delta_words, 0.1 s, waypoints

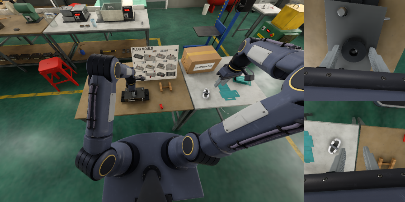R 399 466 385, 0 100 0, -97 0 -26, 36. L -152 702 497, -1 100 0, 10 0 -99, 62. Base. Camera 786, 0 87 50, 100 0 0

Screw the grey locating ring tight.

R right 0 cw 1 L right 1 down 1 cw 1 close 21 B500500500
